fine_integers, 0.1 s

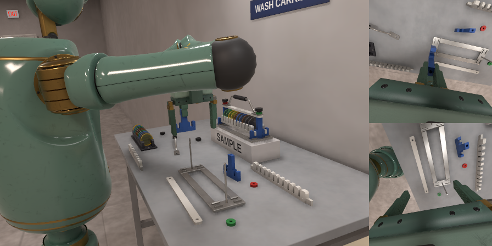R 378 -164 222, 0 0 -100, 99 -17 0, 110. L 455 36 222, -1 1 -100, -19 -98 -1, 14. Base. Camera -13 -845 434, 46 86 -24, 87 -48 -8
37809,-16404,22207,24036,20227,77,11000,45484,3632,22240,-31186,2914,184,1369,0,0,0

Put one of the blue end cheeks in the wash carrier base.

37802,-16367,22222,24039,20233,84,11000,45849,1548,22291,-31290,2664,90,898,27,7,0
